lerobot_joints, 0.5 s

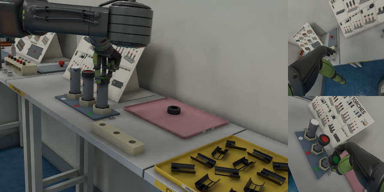R joints 101 84 -108 138 57 -58 52, 382 -275 124, 0 1 -100, 98 19 0, 40, tips 16 19 124, 24 74 125, 6 75 125, -10 42 57, -22 41 51. L joints 86 67 -77 140 61 -85 72, 390 216 181, 0 -1 -100, -100 0 0, 96, tips 15 12 123, 21 -106 124, 4 -106 125, -13 -107 122, -28 -104 102. Torso joints 386. Base. Camera -523 -881 422, 85 42 -31, 46 -88 7
{"right_j1.pos": 101.3, "right_j2.pos": 84.3, "right_j3.pos": -108.1, "right_j4.pos": 137.6, "right_j5.pos": 57.4, "right_j6.pos": -58.3, "right_j7.pos": 51.9, "right_grip.pos": 42, "right_thumb_x.pos": 15.8, "right_thumb_y.pos": 19.3, "right_thumb_z.pos": 124.3, "right_index_x.pos": 24.1, "right_index_y.pos": 74.2, "right_index_z.pos": 125.3, "right_middle_x.pos": 5.8, "right_middle_y.pos": 75.2, "right_middle_z.pos": 125.2, "right_ring_x.pos": -9.7, "right_ring_y.pos": 41.9, "right_ring_z.pos": 56.6, "right_little_x.pos": -21.6, "right_little_y.pos": 40.9, "right_little_z.pos": 51.2, "left_j1.pos": 86.1, "left_j2.pos": 67.3, "left_j3.pos": -77.3, "left_j4.pos": 140.0, "left_j5.pos": 60.7, "left_j6.pos": -85.2, "left_j7.pos": 72.4, "left_grip.pos": 100, "left_thumb_x.pos": 15.0, "left_thumb_y.pos": 12.0, "left_thumb_z.pos": 123.1, "left_index_x.pos": 21.1, "left_index_y.pos": -105.7, "left_index_z.pos": 124.2, "left_middle_x.pos": 4.0, "left_middle_y.pos": -106.2, "left_middle_z.pos": 125.3, "left_ring_x.pos": -12.6, "left_ring_y.pos": -106.9, "left_ring_z.pos": 121.5, "left_little_x.pos": -28.1, "left_little_y.pos": -104.4, "left_little_z.pos": 102.2, "t1.pos": 386.0, "forward.pos": 0.0, "left.pos": 0.0, "turn_left.pos": 0.0}

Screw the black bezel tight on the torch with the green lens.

{"right_j1.pos": 107.3, "right_j2.pos": 77.4, "right_j3.pos": -114.9, "right_j4.pos": 141.0, "right_j5.pos": 49.1, "right_j6.pos": -72.1, "right_j7.pos": 79.8, "right_grip.pos": 26, "right_thumb_x.pos": 16.7, "right_thumb_y.pos": 36.0, "right_thumb_z.pos": 120.9, "right_index_x.pos": 22.9, "right_index_y.pos": 65.2, "right_index_z.pos": 123.3, "right_middle_x.pos": 6.5, "right_middle_y.pos": 65.4, "right_middle_z.pos": 122.4, "right_ring_x.pos": -9.8, "right_ring_y.pos": 42.0, "right_ring_z.pos": 56.4, "right_little_x.pos": -21.0, "right_little_y.pos": 40.4, "right_little_z.pos": 51.6, "left_j1.pos": 86.3, "left_j2.pos": 67.2, "left_j3.pos": -77.2, "left_j4.pos": 140.0, "left_j5.pos": 61.0, "left_j6.pos": -85.4, "left_j7.pos": 72.4, "left_grip.pos": 100, "left_thumb_x.pos": 15.0, "left_thumb_y.pos": 11.9, "left_thumb_z.pos": 123.1, "left_index_x.pos": 21.1, "left_index_y.pos": -105.6, "left_index_z.pos": 124.2, "left_middle_x.pos": 4.0, "left_middle_y.pos": -106.2, "left_middle_z.pos": 125.3, "left_ring_x.pos": -12.6, "left_ring_y.pos": -106.9, "left_ring_z.pos": 121.5, "left_little_x.pos": -28.1, "left_little_y.pos": -104.4, "left_little_z.pos": 102.2, "t1.pos": 384.7, "forward.pos": -0.1, "left.pos": 0.0, "turn_left.pos": 0.0}
